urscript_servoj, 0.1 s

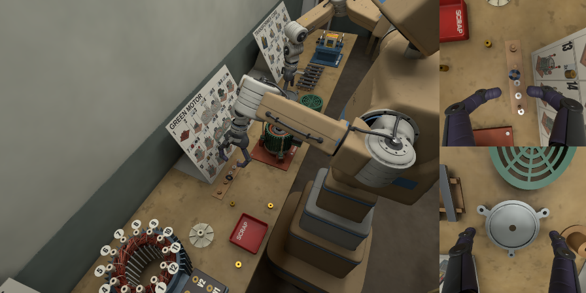R joints 99 42 -125 95 -60 3 52, 394 -349 44, 0 0 -100, 0 100 0, 126, tips 0 -75 146, 0 74 147. L joints 99 -5 -127 74 -77 12 -18, 424 193 78, 3 36 -93, 100 -7 0, 39, tips 0 30 130, 0 -26 130. Torso joints 539. Base. Camera 124 692 862, 38 -54 -76, -87 -48 -9
servoj([1.7230, 0.7395, -2.1779, 1.6616, -1.0496, 0.0553, 0.9075]) # right
rq_move(0) # right
set_thumb([0.000, -0.075, 0.146]) # right
set_index([0.000, 0.074, 0.147]) # right
servoj([1.7357, -0.0789, -2.2093, 1.2888, -1.3394, 0.2095, -0.3212]) # left
rq_move(176) # left
set_thumb([0.000, 0.030, 0.130]) # left
set_index([0.000, -0.026, 0.130]) # left
set_torso([0.539])
set_base([0.000, 0.000, 0.0000])

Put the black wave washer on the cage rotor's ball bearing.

rq_move(1) # right
servoj([1.7223, -0.0764, -2.2174, 1.2822, -1.3298, 0.2003, -0.3241]) # left
rq_move(174) # left
set_thumb([0.000, 0.028, 0.130]) # left
set_index([0.000, -0.029, 0.131]) # left
